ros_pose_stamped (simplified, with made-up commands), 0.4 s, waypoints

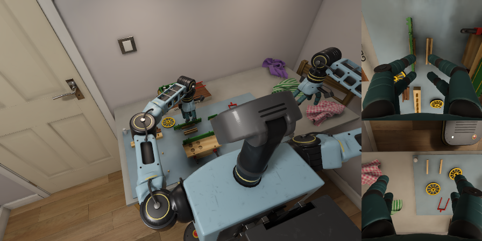R 305 -471 1036, 0 0 -100, 0 100 0, 112, tips 19 -66 131, 19 66 131, -19 66 131, -19 -66 131. L 539 -13 912, -1 1 -100, -100 0 1, 19, tips 19 18 131, 19 -18 131, -19 -18 131, -19 18 131. Base. Camera -100 190 1629, 66 -16 -74, -33 -94 -8
right_pose: {position: {x: 0.3053, y: -0.4710, z: 1.0355}, orientation: {x: 0.000, y: -1.000, z: 0.000, w: 0.001}}
right_gripper: {position: 0.1117}
right_thumb: {thumb_x: 0.0186, thumb_y: -0.0658, thumb_z: 0.1312}
right_index: {index_x: 0.0186, index_y: 0.0657, index_z: 0.1312}
right_middle: {middle_x: -0.0186, middle_y: 0.0657, middle_z: 0.1312}
right_ring: {ring_x: -0.0186, ring_y: -0.0657, ring_z: 0.1312}
left_pose: {position: {x: 0.5389, y: -0.0131, z: 0.9118}, orientation: {x: 0.707, y: -0.708, z: -0.006, w: 0.002}}
left_gripper: {position: 0.0194}
left_thumb: {thumb_x: 0.0188, thumb_y: 0.0178, thumb_z: 0.1313}
left_index: {index_x: 0.0186, index_y: -0.0178, index_z: 0.1309}
left_middle: {middle_x: -0.0186, middle_y: -0.0179, middle_z: 0.1312}
left_ring: {ring_x: -0.0186, ring_y: 0.0182, ring_z: 0.1307}
base: {forward: 0.0000, left: 0.0000, turn_left: 0.000}

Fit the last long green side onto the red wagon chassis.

right_pose: {position: {x: 0.3049, y: -0.4711, z: 1.0355}, orientation: {x: 0.000, y: -1.000, z: -0.001, w: 0.001}}
left_pose: {position: {x: 0.5656, y: -0.0125, z: 0.8714}, orientation: {x: 0.707, y: -0.707, z: -0.001, w: -0.002}}
left_gripper: {position: 0.0191}
left_index: {index_x: 0.0186, index_y: -0.0176, index_z: 0.1309}
left_middle: {middle_x: -0.0186, middle_y: -0.0180, middle_z: 0.1312}
left_ring: {ring_x: -0.0186, ring_y: 0.0183, ring_z: 0.1306}
base: {forward: -0.0002, left: 0.0002, turn_left: 0.000}
